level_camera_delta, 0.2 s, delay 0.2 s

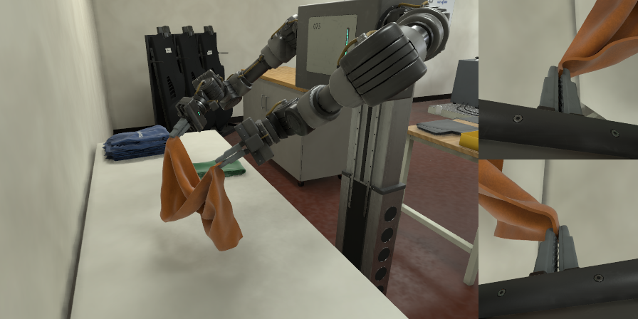R -210 309 1006, -52 53 -67, -32 -85 -42, 4. L -52 309 776, -86 50 -13, 52 84 -18, 3. Base. Camera 1446, -1 36 93, 100 2 0

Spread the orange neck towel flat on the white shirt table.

R499500498500500500499 L499500498500500500497 B465502436
